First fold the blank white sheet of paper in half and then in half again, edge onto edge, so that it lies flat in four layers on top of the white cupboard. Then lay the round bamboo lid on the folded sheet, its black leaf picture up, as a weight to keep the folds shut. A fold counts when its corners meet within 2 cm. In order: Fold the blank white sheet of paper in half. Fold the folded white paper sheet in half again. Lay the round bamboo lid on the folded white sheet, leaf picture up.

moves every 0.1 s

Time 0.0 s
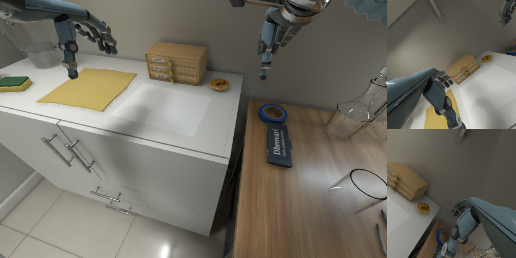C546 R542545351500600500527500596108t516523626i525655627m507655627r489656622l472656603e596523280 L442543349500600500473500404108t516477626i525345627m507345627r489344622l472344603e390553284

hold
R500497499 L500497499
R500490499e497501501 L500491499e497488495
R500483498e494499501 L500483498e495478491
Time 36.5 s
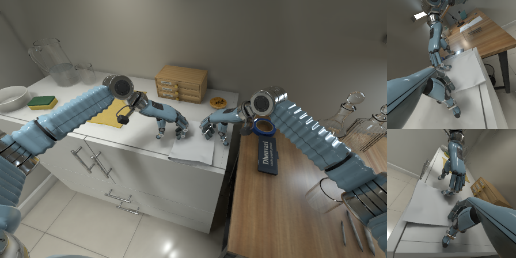C546 R522619351513598483426521564058t516551628i525626627m507626627r489627622l473630606e586578278 L477618356480598493405479478057t516447628i525373627m506374627r489373623l472371606e405572296

R491501471499509500500 L493500485500509501500m501499500
R491500470499509500500 L493500485500510501500
R492500475499507500500 L495500487499508500500
R496500487499504500500i500500499 L498500493499504500500
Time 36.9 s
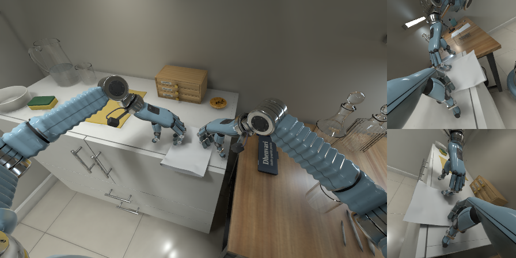C546 R518618341511598481434521572058t516551628i525626628m507626628r489627622l473630606e590583271 L474618350479598496403479489058t516447628i525373627m507373627r489373623l472371606e402571294

hold
R500501500m499501500 Li500501500
Lm499501501
hold
L499501500
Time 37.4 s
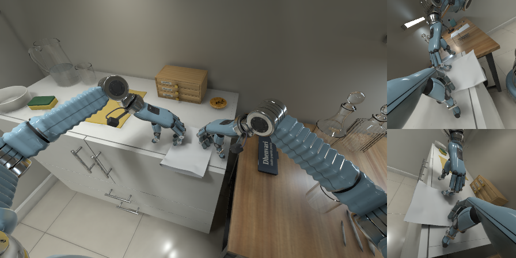C546 R518619340511597480435522573058t516551628i525626627m506627627r489627622l473630606e590583271 L474618350479598495403479490057t516447628i525373627m506374628r489373623l472371606e402571294

R501499500 L499493499
R501493500 L500475497501498498500i501501500
R501488502500499500500m500499500 L501467493502495492500i500501500
R501486504 L500478486503492484500m500500499
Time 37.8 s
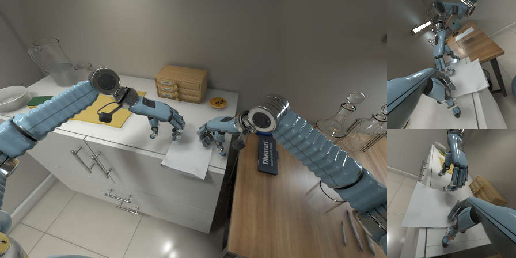C546 R518615341511597480434522572058t516551628i525626627m506627627r489627622l473630606e590581272 L475609348488599497402487484057t516447628i525374627m506374628r489373623l472370606e399568291

R502490507500497500500 L499492481504489478500
R503494510500494500500 L499497479505488476500
R504496513500493500500 L499498478505488476500i500499500
R505497514500494500500 L500499478505488476500
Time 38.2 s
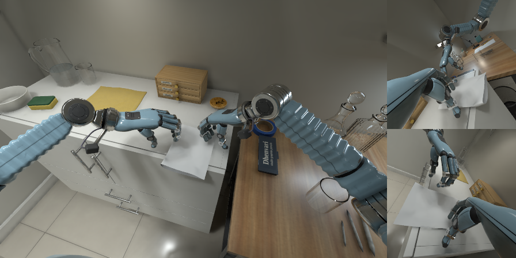C546 R520613346512597481428522566058t516551628i525626627m506626627r489627622l473630606e589578275 L476607339522597505408523468057t516447628i525374627m506374627r489373623l472370606e391577269

R505499514500494500500 L500499479505488477500
R504499514501493500500 L500499479505487477500
R504500513501494500500 L500500478505487476500
R505500513500494500500 L500501478505488476500
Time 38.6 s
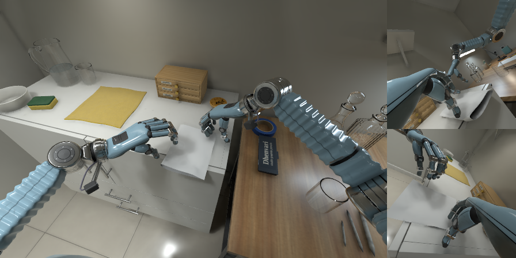C546 R522613352514597482422522559058t516551628i525626627m506626627r489627622l473630606e587575279 L478606331552583520429555456057t516447628i525374627m506374627r489373623l472370606e397593242

R505500513500494500500 L501501478505488477500
R505499514501493500500 L502502478505488477500
R505500514501493500500 L502502478505488476500
R505501513500493500500 L503502478504487476500e561514456
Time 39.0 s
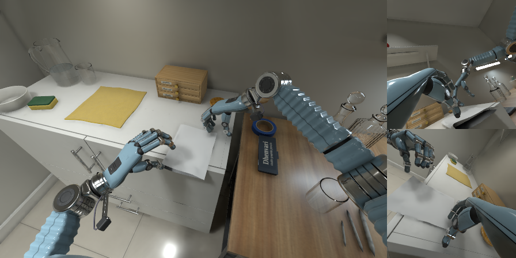C546 R524613358516597484416522550058t516551628i525626627m506626627r489627622l473630606e583572283 L479605322572558538462579451057t516447628i525374627m506374627r489373623l472370606e422607219

R503504511500494500500 L503508481504489479500e552506466
R503507509501496500500 L502521485503492484500e545505481
R502511507 L502535490502495489500e536507495
R502513504 L501546496e522508507
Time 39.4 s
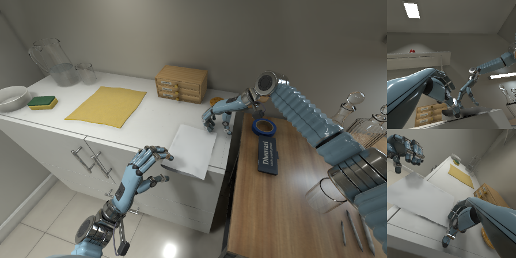C546 R525616362516598485414521546058t516551628i525626627m506626627r489627622l473630606e579570286 L480614317578540549486587452057t516447628i525374627m506374627r489373623l472370606e441610209

R501511502500500500500 L501541499e509507512
R500506500 L500522500499500500500e502503507
hold
R500500499 L501501499
